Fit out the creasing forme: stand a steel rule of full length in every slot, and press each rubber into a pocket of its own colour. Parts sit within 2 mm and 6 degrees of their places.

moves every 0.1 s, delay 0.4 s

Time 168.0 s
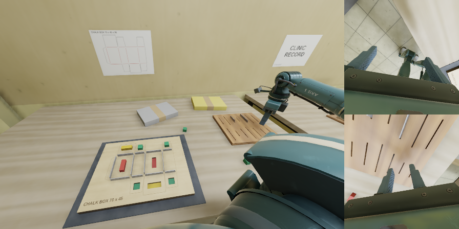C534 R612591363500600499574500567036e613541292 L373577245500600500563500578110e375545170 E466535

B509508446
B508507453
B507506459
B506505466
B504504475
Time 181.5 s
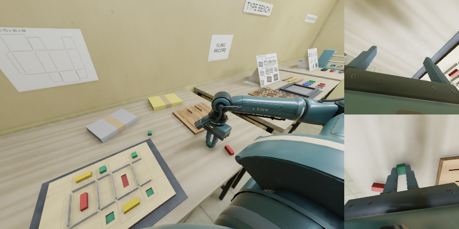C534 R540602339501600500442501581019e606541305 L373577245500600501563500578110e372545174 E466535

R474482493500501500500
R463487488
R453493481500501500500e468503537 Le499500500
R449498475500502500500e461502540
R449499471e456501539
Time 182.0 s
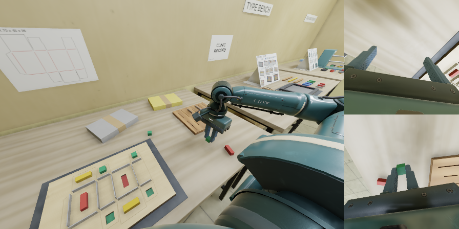C534 R536592338501600500442500581019e605541307 L373577245499600501563500578110e372545174 E466535

R451499467500502501500e451500536
R450498462500502501500
R452499458
R454502453499502500500
R458505451
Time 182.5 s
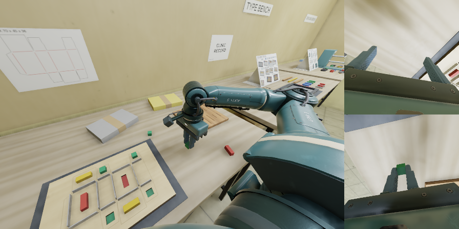C534 R510589326501600501444500583019e586543327 L373577245499600501563500578110e372546174 E466535

R465509453499502501500e435500509
R472512459
R482510470500501501500
R490507480
R496505491
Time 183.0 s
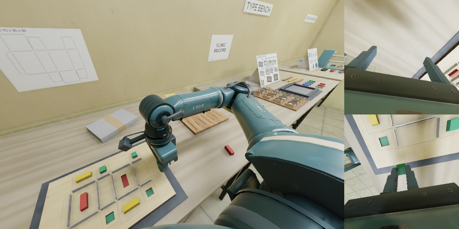C534 R486590302502600500447500585019e552543341 L373577245499600501563500578110e372546174 E466535

R499504497
R499502500
hold
hold
hold
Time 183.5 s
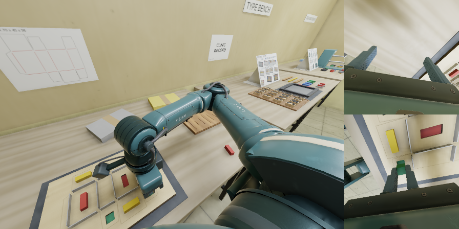C534 R479594290501600501448500585019e532544342 L373577245499600501563500578110e372546174 E466535

R500504500
R500507501
R500507500
R500506500
R500506500
R500505501
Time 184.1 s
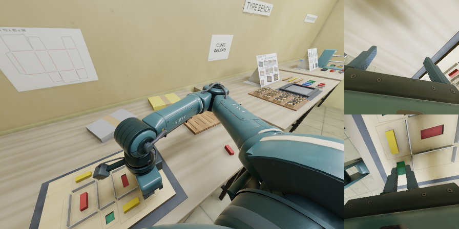C534 R479595290501600500448500585019e532545342 L373577245500600501563500578110e372546174 E466535

R500505500
R500506499
R500507500
R499507501
R499506500
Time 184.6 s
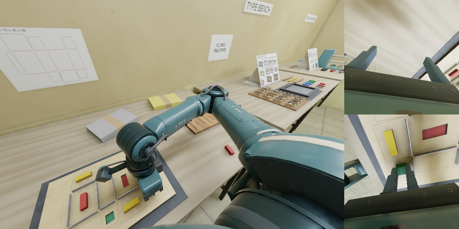C534 R479598291501600500448500585019e533547342 L373577245500600501563500578110e372546174 E466535

R500507500
R500505500
R500503500
hold
R500502500
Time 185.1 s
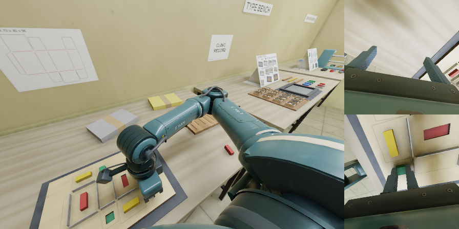C534 R479600291501600501448500585019e532548342 L373577245499600501563500578110e372546174 E466535

hold
hold
R500500500
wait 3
R500500500500500500514
R500500500500500500511
hold
hold
R500497500
R499488501
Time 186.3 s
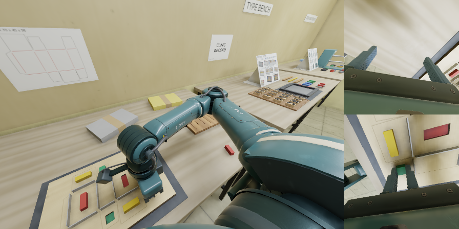C534 R479599290501600501448500585024e533548342 L373577245500600501563500578110e372546174 E466535

R500481503500501500506
R503481508500505500500
R509486517500511500500
R517491529499518500500
R526494539500525500500
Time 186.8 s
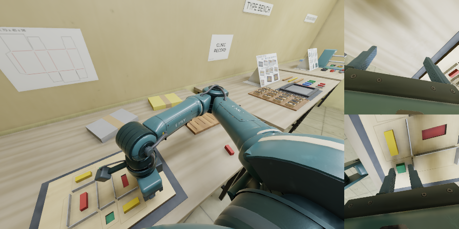C534 R479596291501600501448500585030e532547342 L373577245500600501563500578110e372546174 E466535

R534497545500531500500
R540499546500535500500
R546500542500537499500
R549500536500537499500
R553500534500537500500
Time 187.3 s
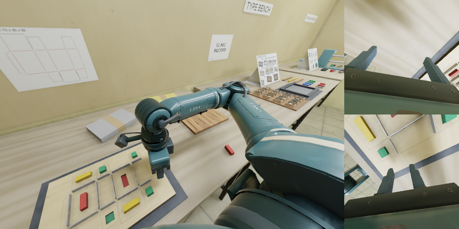C534 R488590304500600500477500597036e548543342 L373577245500600501563500578110e372546174 E466535

R555500530501537500500
R556499525501537499500
R558499520500536499500
R562501514500536499500
R562503508500535499500e537498442 Le501500500
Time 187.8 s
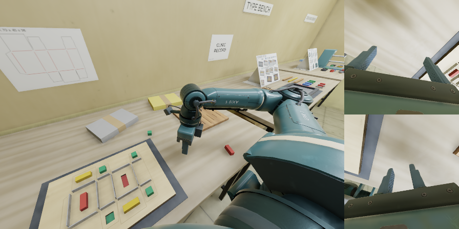C534 R513590324500600499543501590036e584543328 L373577245500600501563500578110e372546174 E466535

R556502504500531500500
R545500502500524500500
R532498500500516499500
R519498500500510499500
R509499500
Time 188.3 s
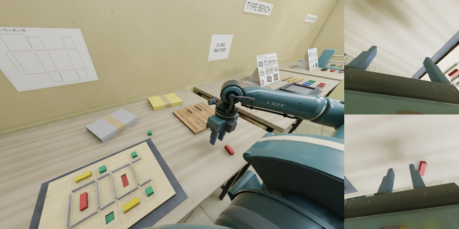C534 R545590332500600499590501544036e609541300 L373577245500600501563500578110e372545174 E466535

hold
hold
hold
hold
R500506499500501500500
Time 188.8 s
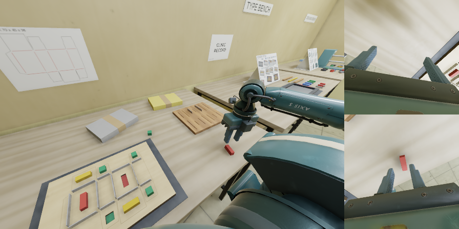C534 R557590332500600499597501523036e615540285 L373577245500600501563500578110e372545174 E466535

R501513498
R503517497500502500500
R503517498
R502518499e501503498
R500517500
R500513500
R501509500500500500464
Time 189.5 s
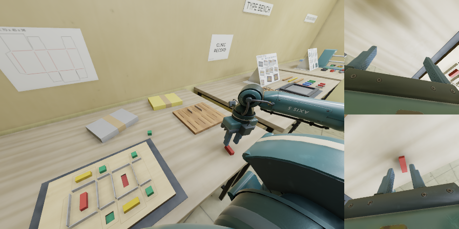C534 R557594331500600499598501521036e615540284 L373577245500600501563500578110e372545174 E466535

hold
hold
R500500500
hold
hold
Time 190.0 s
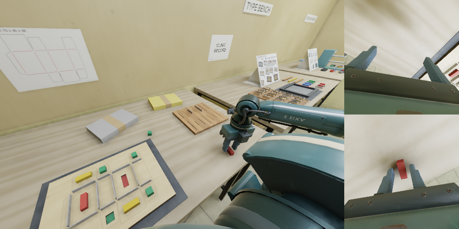C534 R558602331500600499598501521034e615540284 L373577245500600501563500578110e372545174 E466535

R500498500
R500489500
R498478500
R492474500
R484478500500499499500
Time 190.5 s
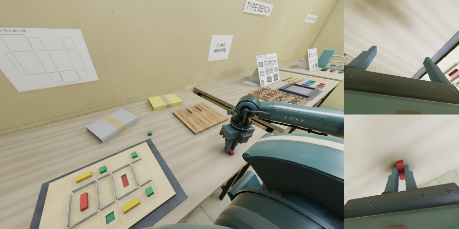C534 R558603331500600499598501521015e615540284 L373577245500600501563500578110e372545174 E466535

R470482500500497499500
R458486499500496500500
R447490497500495500500
R440494494500495500500
R437498491499494501500
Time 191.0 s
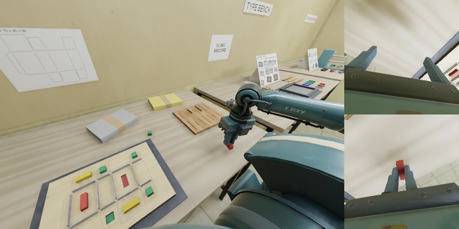C534 R555593331500600499598500521015e614541287 L373577245499600501563500578110e372545174 E466535

R436500489500494501500
R436501486500494501500
R437501484500494501500e439501546
R440501481500494501500e436498538
R443502479500494500500e435499530
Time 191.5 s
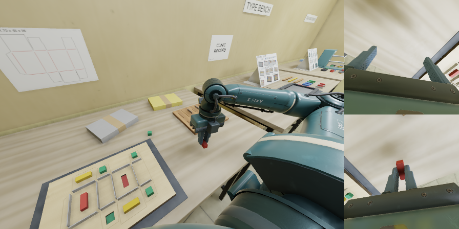C534 R523588328500600499595500531015e599542314 L373577245499600501563500578110e372545174 E466535

R443502476500494500500e432501524
R442502473500494501500e430500516
R442503470500494501500e429500509
R443505469500495501500e430501502
R450508471500495501500
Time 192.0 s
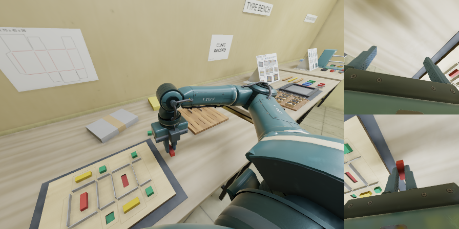C534 R491589319501600499591500541015e566542338 L373577245499600501563500578110e372545174 E466535

R459510475500496501500
R472509482500497501500
R483507488
R493505494
R498504497499499500500
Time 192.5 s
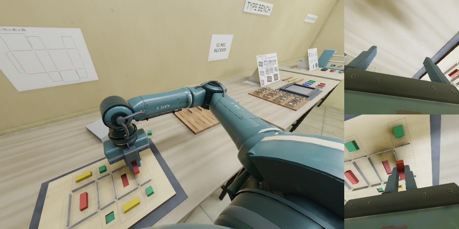C534 R462591303501600499586500550015e530543342 L373577245499600501563500578110e372545174 E466535

hold
hold
hold
R499502500
R498505500
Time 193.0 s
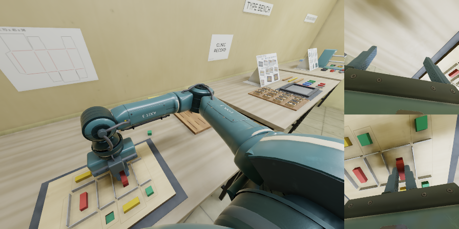C534 R456594299500600499585500552015e519544339 L373576245499600501563500578110e372545174 E466535

R499507499
R500506499
R500505500
R500505501501500500500
R500505500
R500505499
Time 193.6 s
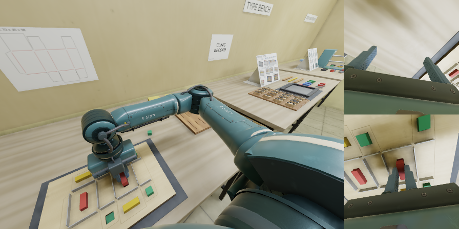C534 R456596298500600499585500552015e519546339 L373576245500600501563500578110e372545174 E466535

R500505499
R500505500
R500505500
R500506500
R500504499
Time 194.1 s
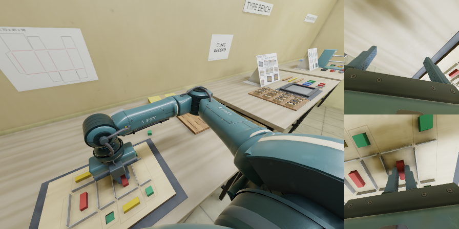C534 R456599298500600500585500552015e519547339 L373576245500600501563500578110e372545174 E466535

R500502499
hold
hold
R500500500
hold
hold
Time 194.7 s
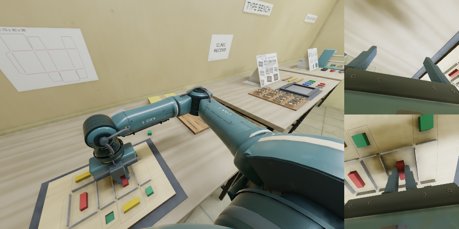C534 R455599298500600500585500552015e519547339 L373577245500600501563500578110e372545174 E466535

hold
R500500500500500500515
R500500500500500500511
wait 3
R500493500
R500484500500500500514
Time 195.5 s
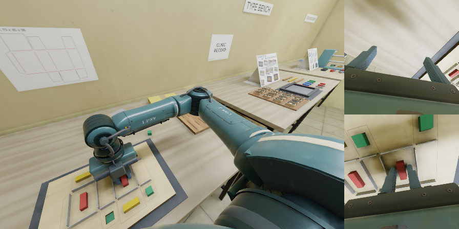C534 R455599298500600500585500552026e519547339 L373576245500600501563500578110e372545174 E466535

R501480503
R502482509500502500500
R504486522500505500500
R507490534500507500500
R509494546500508500500
R510497553500510500500
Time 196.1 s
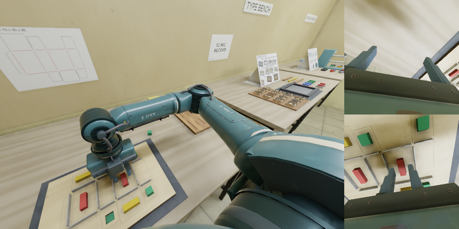C534 R456594299500600500585500552035e519544339 L373576245500600501563500578110e372545174 E466535

R511499555500511500500
R512500555500511500500
R513500555500511500500
R513500556500511500500
R512500552501509500500
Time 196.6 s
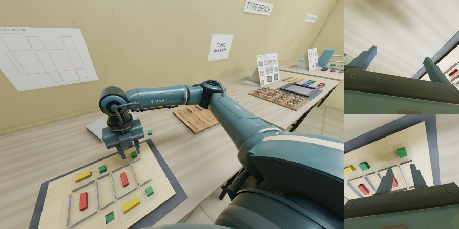C534 R459589318500600499591500541040e530542342 L373576245500600501563500578110e372545174 E466535

R510501545501508500500
R507501531501506500500
R504501520501504500500
R502500510
R500500504500501500500
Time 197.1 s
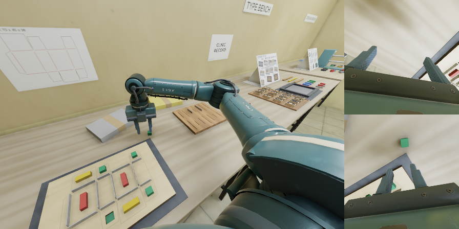C534 R466589347500600499598500522040e540543342 L373576245500600501563500578110e372545174 E466535

hold
hold
R500500499
hold
R500502500
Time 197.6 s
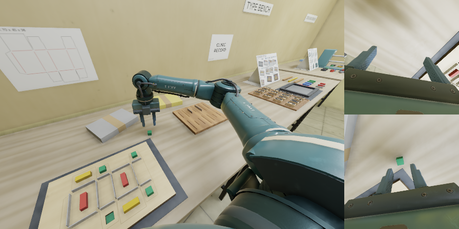C534 R468589357500600499599500516040e541542342 L373576245500600501563500578110e372545174 E466535

R499509501
R498515501
R498518500
R499519500
R499518500
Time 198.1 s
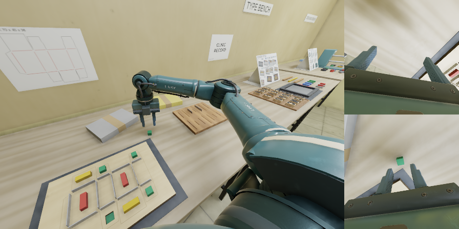C534 R468590357500600499599500515040e541543342 L373576245500600501563500578110e372545174 E466535

R499516499
R498511499
R499507499500500500460
R500503500
hold
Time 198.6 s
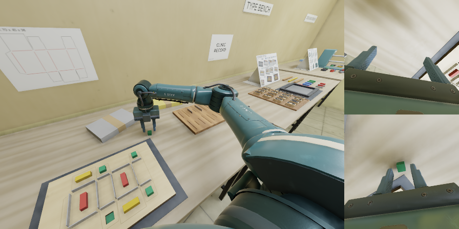C534 R467599357500600499599500515040e541547342 L373576245500600501563500578110e372545174 E466535

hold
hold
hold
R499496500
R499486499
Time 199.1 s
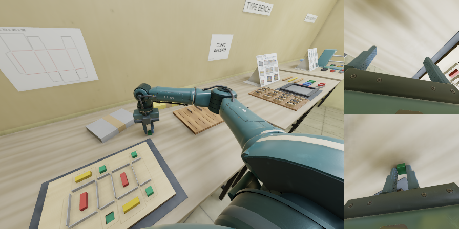C534 R467602357500600499599500515020e540548342 L373576245500600501563500578110e372545174 E466535

R499477496
R498475491500499500500
R497478481500498500500
R494482467500495500500
R493486454500493500500e495492501
R492492443500492500500e491494500
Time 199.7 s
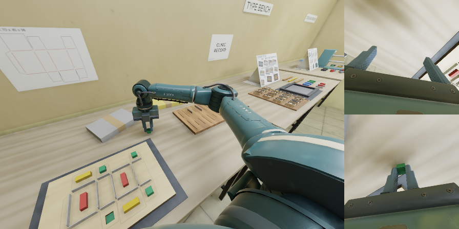C534 R466596356500600499599500515019e540546342 L373576245500600501563500578110e372545174 E466535

R491496436499492500500e486496499
R491500435499491499500
R491501435499491499500
R492502435499491500500
R493502435499491500500
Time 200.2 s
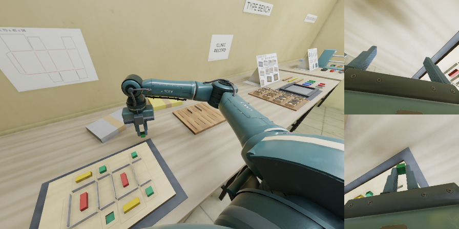C534 R463588337499600500597500525019e538542342 L373577245500600501563500578110e372545174 E466535

R491504434500491500500
R490506435500491500500
R490509444499492500500
R492510456499494500500
R494508471499496500500
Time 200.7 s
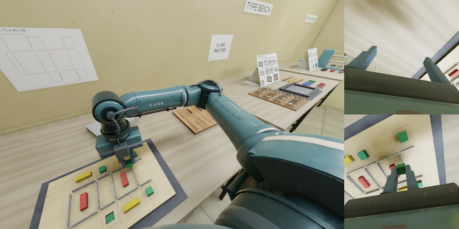C534 R459588303500600500592500540019e524542340 L373577245499600501563500578110e372545174 E466535

R496505482500497501500
R498505492
R499504498
R500502501
hold
